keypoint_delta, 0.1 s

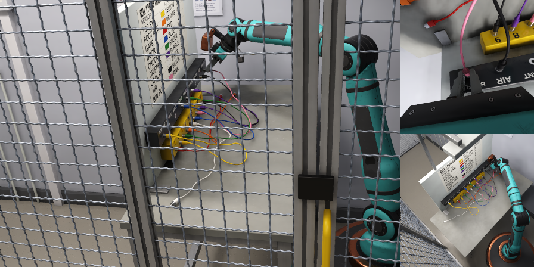R -32 721 1974, -65 74 16, -24 0 -97, 13. Camera 901, -4 47 88, 100 9 0

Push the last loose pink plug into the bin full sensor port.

R501500500503499514496499486
